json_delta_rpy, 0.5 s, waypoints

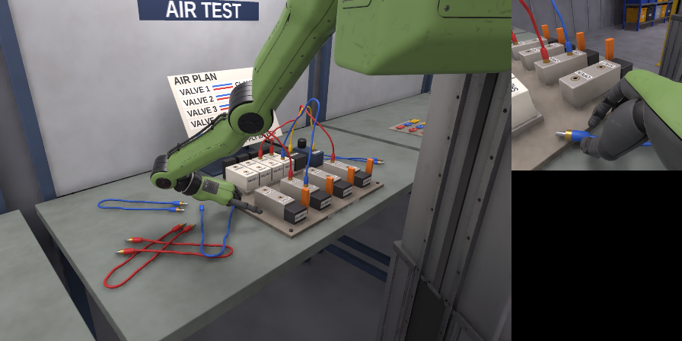R 230 -485 883, -34 -50 -80, -89 44 11, 1, tips 19 32 125, 21 62 125, 6 33 91, -17 145 97. Base. Camera 304 396 1361, -15 -91 -39, -99 16 0

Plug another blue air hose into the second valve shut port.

{"arm": {"position": {"x": 0.8, "y": 1.6, "z": -0.1}, "rotation": {"roll": 0.0, "pitch": -0.1, "yaw": 0.1}, "thumb": {"thumb_x": -0.2, "thumb_y": 0.1, "thumb_z": 0.0}, "index": {"index_x": 0.0, "index_y": -0.1, "index_z": 0.0}, "middle": {"middle_x": 0.0, "middle_y": -0.1, "middle_z": 0.0}, "ring": {"ring_x": 0.1, "ring_y": 0.0, "ring_z": -0.1}}}
